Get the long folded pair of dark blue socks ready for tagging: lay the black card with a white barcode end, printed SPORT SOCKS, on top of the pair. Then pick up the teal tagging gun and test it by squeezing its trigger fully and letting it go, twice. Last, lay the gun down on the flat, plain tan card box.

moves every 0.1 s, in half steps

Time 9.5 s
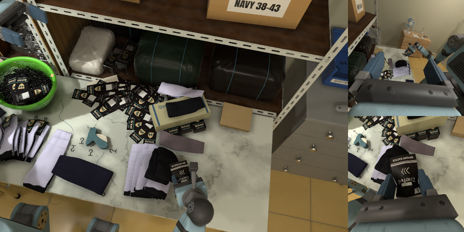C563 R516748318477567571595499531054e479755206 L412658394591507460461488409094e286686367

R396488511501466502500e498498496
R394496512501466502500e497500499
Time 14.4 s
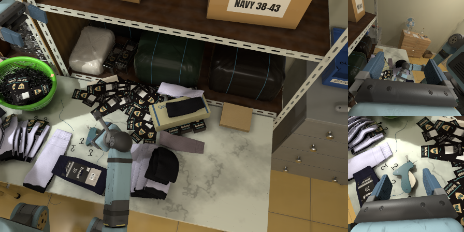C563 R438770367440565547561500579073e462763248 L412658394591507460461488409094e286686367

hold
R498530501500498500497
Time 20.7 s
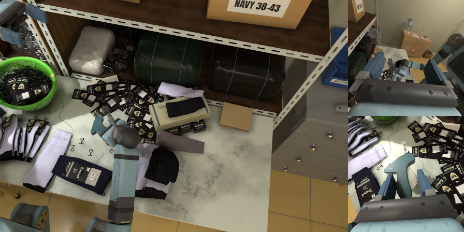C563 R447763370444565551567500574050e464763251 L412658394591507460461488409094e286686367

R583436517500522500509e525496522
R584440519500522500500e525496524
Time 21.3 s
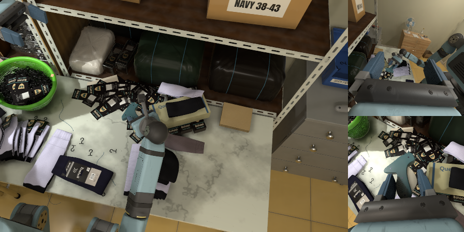C563 R476751376458565563584500555051e473761258 L412658394591507460461488409094e286686367

R607500522500528500500e524494516
R607502522500528500500e523494518
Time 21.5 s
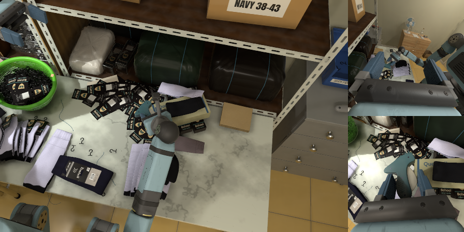C563 R488751379465565567589500546051e476760260 L412658394591507460461488409094e286686367

R606500520500530500500e524492520
R606500520501530497500e525492522
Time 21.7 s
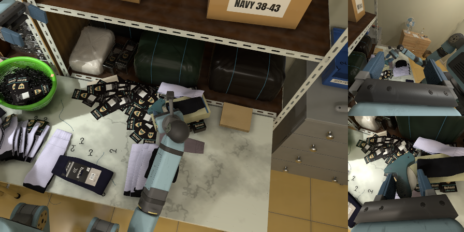C563 R500751381473565571594501535051e478760262 L412658394591507460461488409094e286686367

R606500520501528497500e526490526
R606500520500528500500e527486528
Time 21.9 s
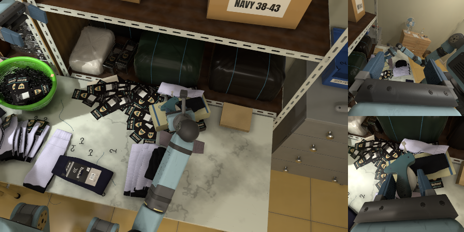C563 R512751383481565573597500525051e481758265 L412658394591507460461488409094e286686367

R606500520500528500500e526484530
R608500519499528498500e527484532
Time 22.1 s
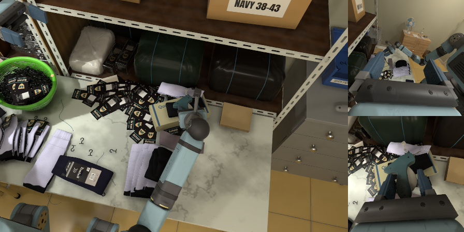C563 R527751386491565575599500512051e484757268 L412658394591507460461488409094e286686367

R608500519500528500500e530484535
R606502520500528500500e530480535
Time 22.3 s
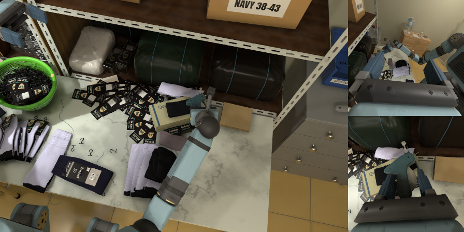C563 R539752388498565576600501501051e488755272 L412658394591507460461488409094e286686367

R606508520499528498500e529478533
R606518518501528497500e527478534
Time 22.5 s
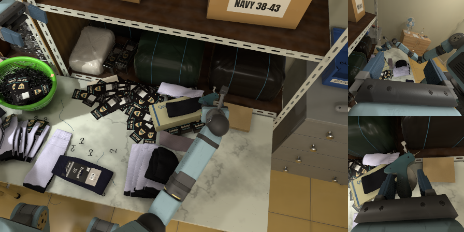C563 R548752390505565575600500493051e492752276 L412658394591507460461488409094e286686367

R598534517502528499500e529480527
R592548517500526500500e546476511
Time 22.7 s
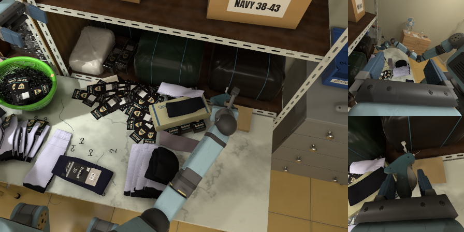C563 R559756392513565575599501483051e495750280 L412658394591507460461488409094e286686367

R584560514499522498500e546476511
R576566511499520498500e529478518
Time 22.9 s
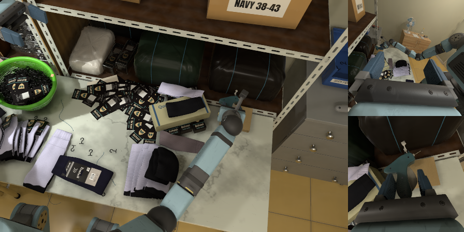C563 R571764394520565573596500473051e500747281 L412658394591507460461488409094e286686367

R559558510500516500500e528480514
R543544508500512500500e532482504
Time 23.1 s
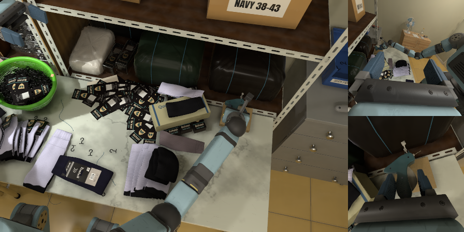C563 R577770395524565572594501467051e503744283 L412658394591507460461488409094e286686367

R523522503e522490500
R506508499499502498500e506498498
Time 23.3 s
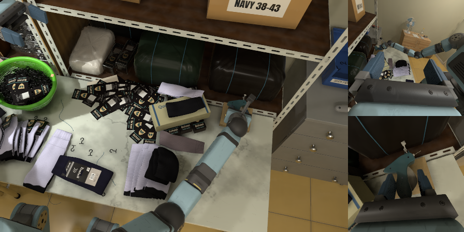C563 R579772395525565571594501466051e506743283 L412658394591507460461488409094e286686367

hold
hold
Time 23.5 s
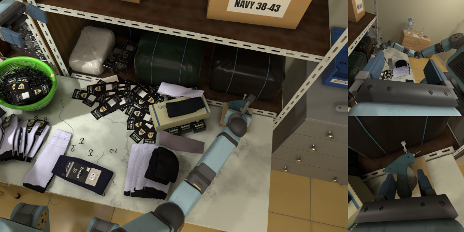C563 R579772395526565571594500465051e506743283 L412658394591507460461488409094e286686367

R500500500500500500509
hold
hold
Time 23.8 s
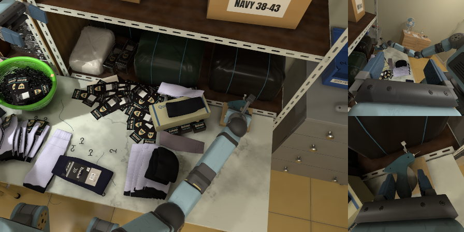C563 R579772395526565571594500465052e506743283 L412658394591507460461488409094e286686367

R500498500500500500509
hold
R500500500500500500509
hold
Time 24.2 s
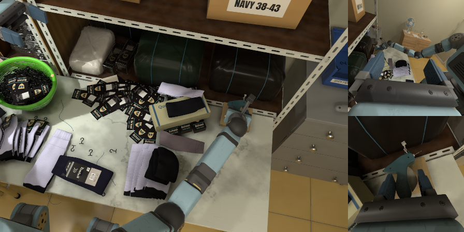C563 R579772395526565571594500465052e506743283 L412658394591507460461488409094e286686367

R500500500500500500509
hold
R499498498500500500509
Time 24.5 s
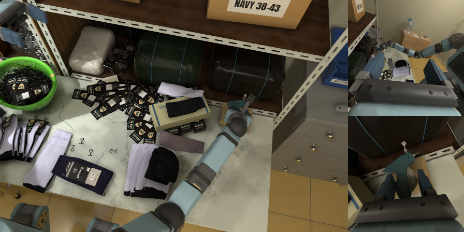C563 R579772395526566571594500465053e506743283 L412658394591507460461488409094e286686367

hold
R500500500502500499492
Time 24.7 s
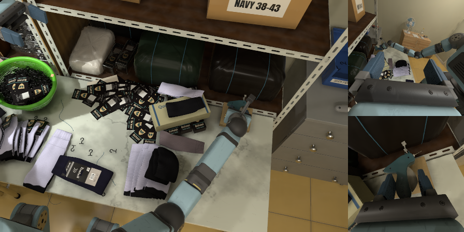C563 R579772395526565571594500465053e506743283 L412658394591507460461488409094e286686367

hold
hold
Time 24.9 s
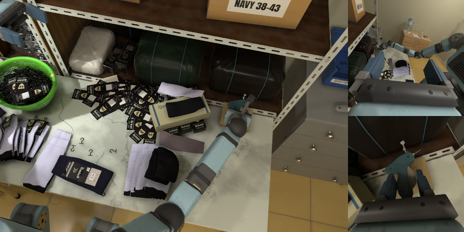C563 R579772395526565571594500465047e506743283 L412658394591507460461488409094e286686367

R500498500500500500493
hold
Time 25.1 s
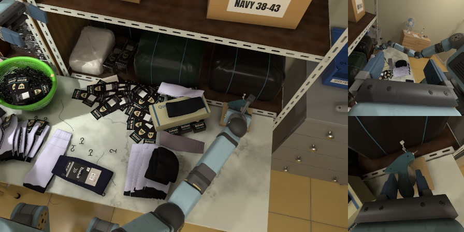C563 R579772395526565571594500465043e506743283 L412658394591507460461488409094e286686367

R500500500500500500493
hold
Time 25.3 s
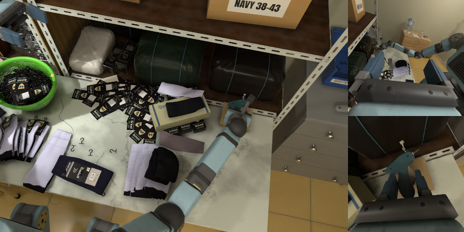C563 R579772395526565571594500465041e506743283 L412658394591507460461488409094e286686367

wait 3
R500498500500500500509
hold
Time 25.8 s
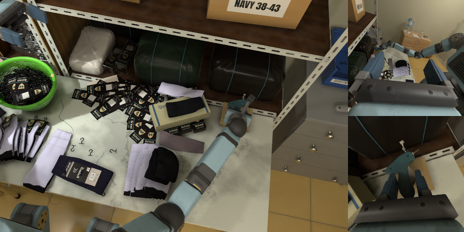C563 R579772395526565571594500465041e506743283 L412658394591507460461488409094e286686367

hold
R500500500500500500509
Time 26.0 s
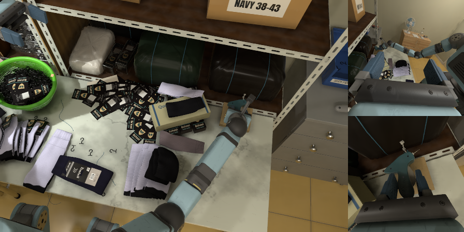C563 R579772395526565571594500465043e506743283 L412658394591507460461488409094e286686367

hold
R500500500500500500509
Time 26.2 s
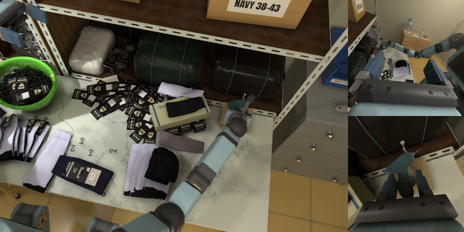C563 R579772395526565571594500465045e506743283 L412658394591507460461488409094e286686367

hold
R499498498500500500509
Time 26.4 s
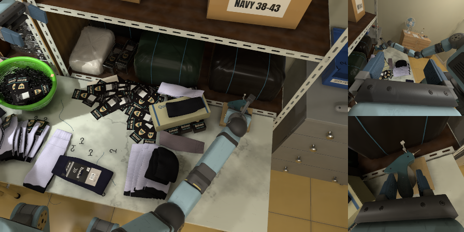C563 R579772395526565571594500465046e506743283 L412658394591507460461488409094e286686367

hold
R500500500500500500509
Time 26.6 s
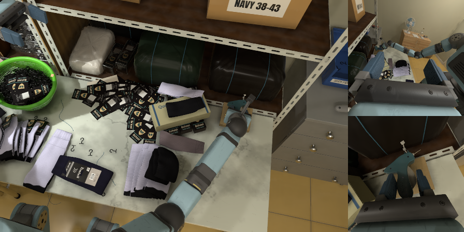C563 R579772395526565571594500465047e506743282 L412658394591507460461488409094e286686367

hold
R500500500500500500509
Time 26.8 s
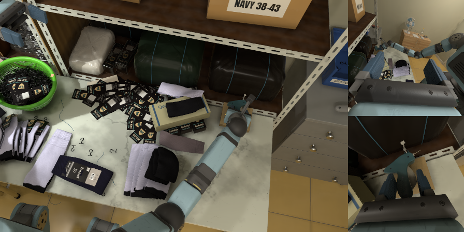C563 R579772395526565571594500465048e506743283 L412658394591507460461488409094e286686367

hold
R500498500500500500509
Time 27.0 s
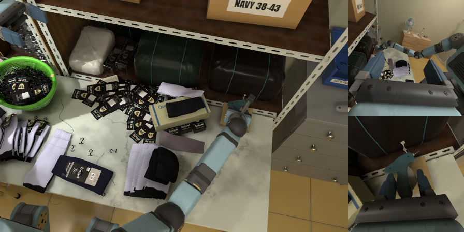C563 R579772395526565571594500465049e506743283 L412658394591507460461488409094e286686367

hold
R500500500500500500509
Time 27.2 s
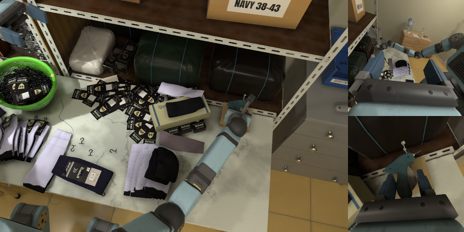C563 R579772395526565571594500465050e506743283 L412658394591507460461488409094e286686367

hold
R500500500502500499509
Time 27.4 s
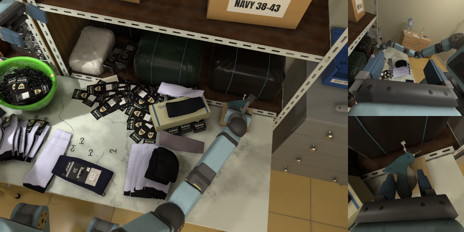C563 R579772395526566571594500465050e506743283 L412658394591507460461488409094e286686367

hold
R500498500500500500509
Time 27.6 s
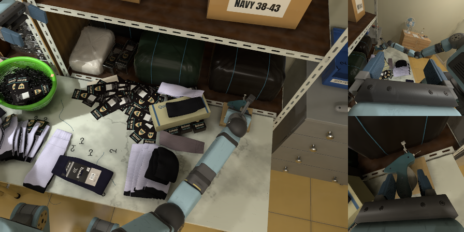C563 R579772395526565571594500465051e506743283 L412658394591507460461488409094e286686367

hold
R500500500500500500509
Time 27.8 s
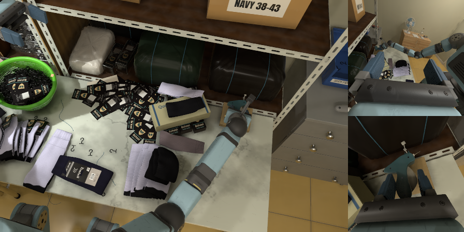C563 R579772395526565571594500465052e506743283 L412658394591507460461488409094e286686367

hold
R500500500500500500509
hold
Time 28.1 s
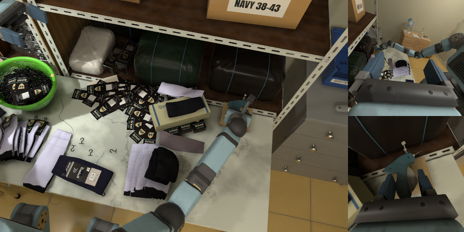C563 R579772395526565571594500465052e506743283 L412658394591507460461488409094e286686367

R500500500
R500512500
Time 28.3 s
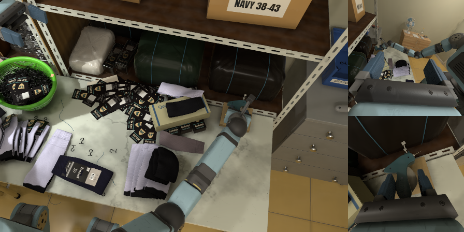C563 R579772395526565571594500465052e506743283 L412658394591507460461488409094e286686367

R500524500
R501530502
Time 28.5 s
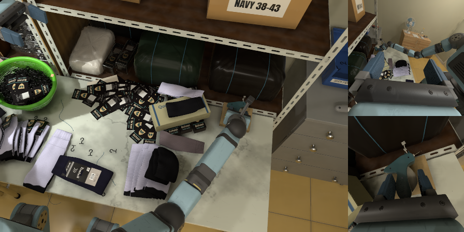C563 R579776395526565571594500465052e506743283 L412658394591507460461488409094e286686367

R499530503
R498530501
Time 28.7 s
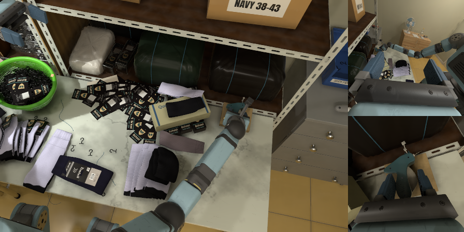C563 R579779395526565571594500465052e506743283 L412658394591507460461488409094e286686367

R500526500
R500514500
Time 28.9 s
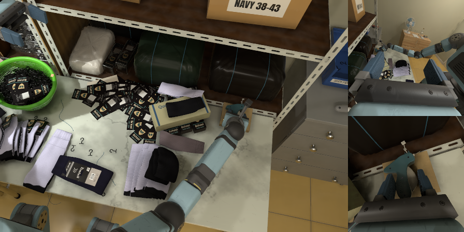C563 R579781395526565571594500465052e506743283 L412658394591507460461488409094e286686367

R500504500
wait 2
R500502500500500500520
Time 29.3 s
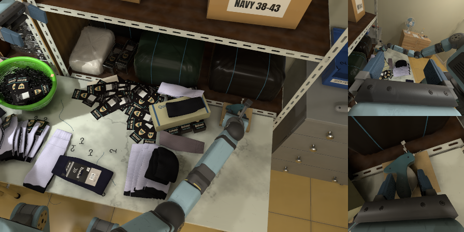C563 R579781395526565571594500465052e506743284 L412658394591507460461488409094e286686367

hold
hold
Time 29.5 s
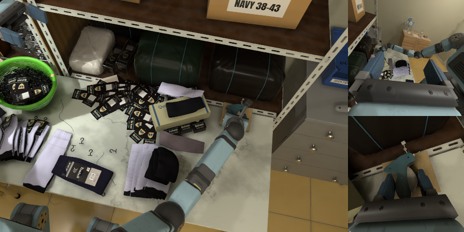C563 R579782395527565571594500465054e506743284 L412658394591507460461488409094e286686367

hold
hold
hold
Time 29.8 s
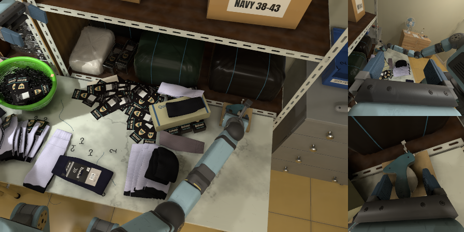C563 R579782395526565571594500465072e506743284 L412658394591507460461488409094e286686367

R497484493
R491460480e491514478
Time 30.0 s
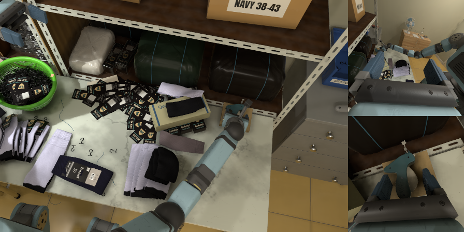C563 R579781395526565571594500465072e506743283 L412658394591507460461488409094e286686367

R487438464e489522463
R483424451e490524450
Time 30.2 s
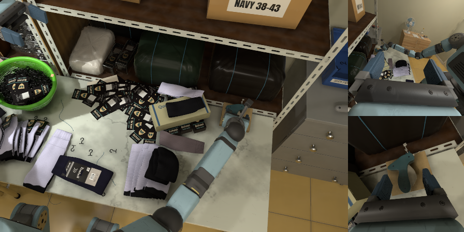C563 R578774391527565571594500465072e505746278 L412658394591507460461488409094e286686367

R480422443e492524445
R479424441e495520448
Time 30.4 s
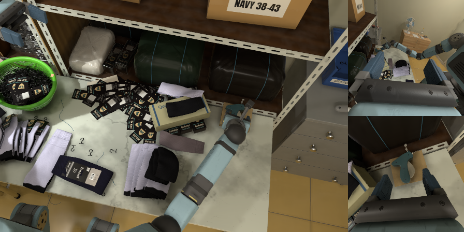C563 R576767386527565571594500465072e504748272 L412658394591507460461488409094e286686367

R483434449e497514458
R486450462e501508471
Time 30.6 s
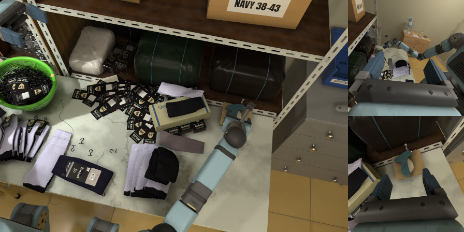C563 R573757379527565571594500465072e503750267 L412658394591507460461488409094e286686367

R492470477e502504484
R498488490
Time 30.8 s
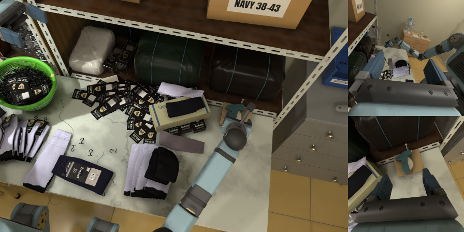C563 R572754376527565571594500465072e503751265 L412658394591507460461488409094e286686367

R499496498
hold
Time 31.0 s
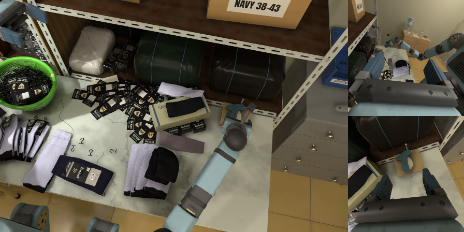C563 R572753375527565571594500465072e503751265 L412658394591507460461488409094e286686367

hold
hold
